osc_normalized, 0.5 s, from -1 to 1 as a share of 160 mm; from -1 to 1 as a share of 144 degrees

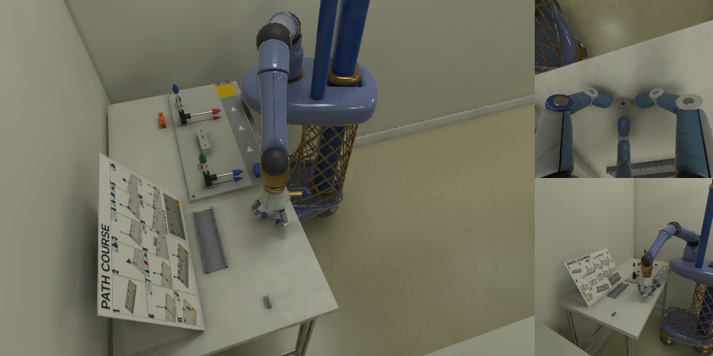R 86 593 7, 0 -1 -100, 44 90 -1, 34, tips 0 -26 133, 22 13 133, -22 12 132. Base. Camera 78 1161 868, 3 -64 -77, -100 -4 -1

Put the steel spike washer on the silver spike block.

[-0.001, -0.002, -0.070, 0.000, 0.000, 0.000, 0.51, 0.000, 0.000, 0.000, 0.000, 0.000, 0.000, 0.000, 0.000, 0.000, 0.000, 0.000, 0.000]
